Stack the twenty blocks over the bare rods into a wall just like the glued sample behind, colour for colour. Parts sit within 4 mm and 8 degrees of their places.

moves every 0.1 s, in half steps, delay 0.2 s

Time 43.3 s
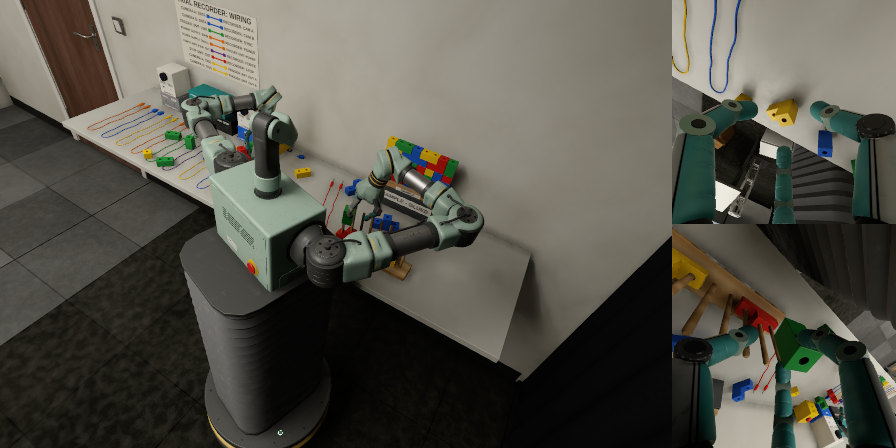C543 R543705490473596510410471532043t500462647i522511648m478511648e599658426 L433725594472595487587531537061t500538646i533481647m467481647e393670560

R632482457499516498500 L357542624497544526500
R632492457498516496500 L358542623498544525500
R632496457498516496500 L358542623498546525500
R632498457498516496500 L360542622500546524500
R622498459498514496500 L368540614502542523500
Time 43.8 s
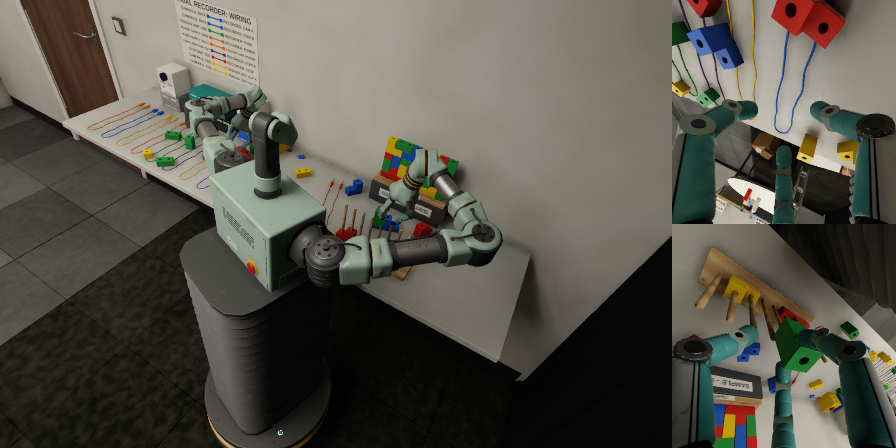C543 R569701482475596512413472542043t500462647i522511648m478511648e602655408 L405733619455589493588545511061t500538646i533481647m467481647e396672562

R610498462499514498500 L383536600503538521500
R586498471499510498500 L411526579503530516500
R561498479499508498500 L437518555503522512500
R535498486 L466508531503514507500
L485504516
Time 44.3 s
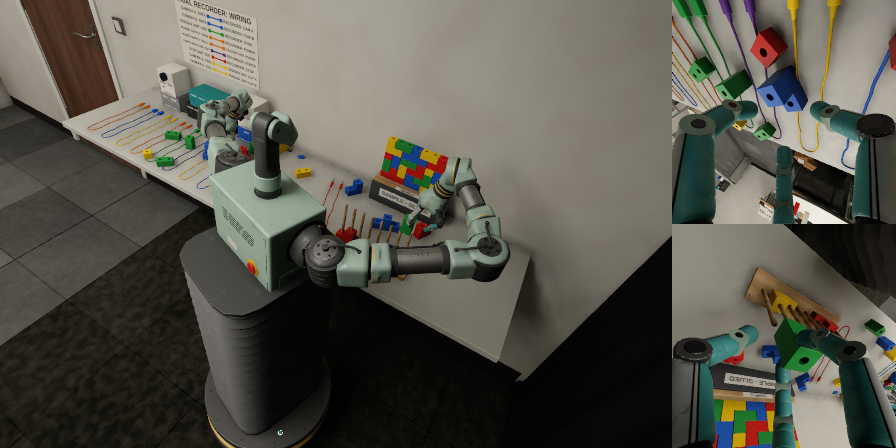C543 R589701476477596514417474549043t500462647i522511648m478511648e602655398 L383740638444583504583556492061t500538646i533481647m467481647e406677566

hold
hold
hold
hold
hold
hold
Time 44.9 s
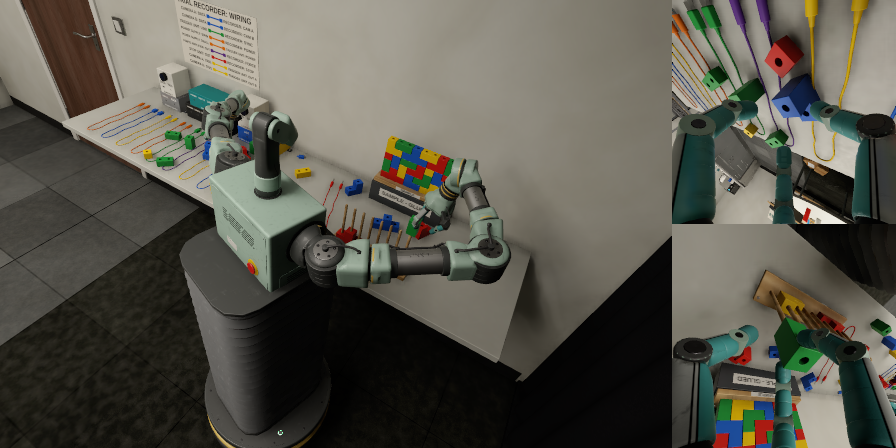C543 R591701476478597514417474550043t500462647i522511648m478511648e602655397 L381741640443582507581557490061t500538646i533481647m467481647e407678567

hold
L502494495
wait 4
R500504496503500501500 L500514496501498502500
R500512496503502503500 L497532495501496502500
R500524496 L497552495
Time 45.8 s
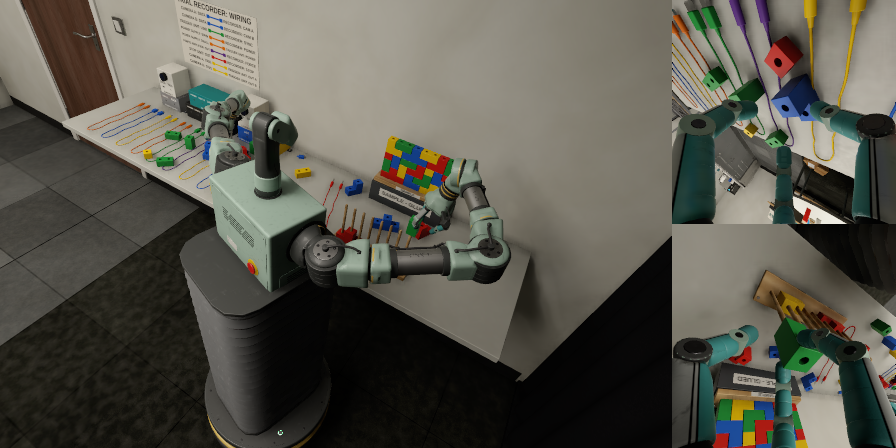C543 R591701476478597514417474550043t500462647i522511648m478511648e602655397 L382741640443582507581557490061t500538646i533481647m467481647e407678567

R501532497 L497560495
R501538497 L500554496
R501542497502500504500 L500544496
R500548496509500515500 L500526496
R502554495518500529500 L499512494
